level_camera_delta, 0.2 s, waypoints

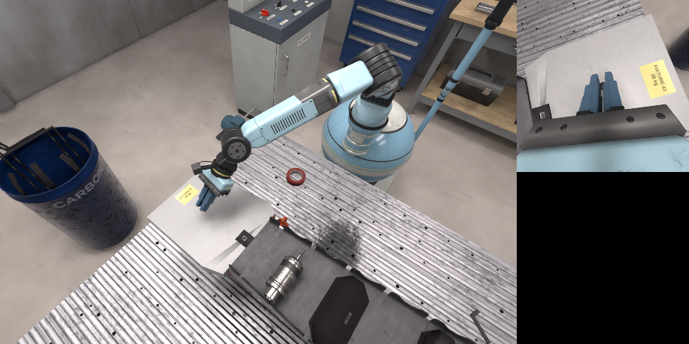R -170 772 428, -48 76 -44, -68 0 74, 10. Camera 836, 0 81 58, 100 0 0

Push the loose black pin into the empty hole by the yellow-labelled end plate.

R538501475500500500490
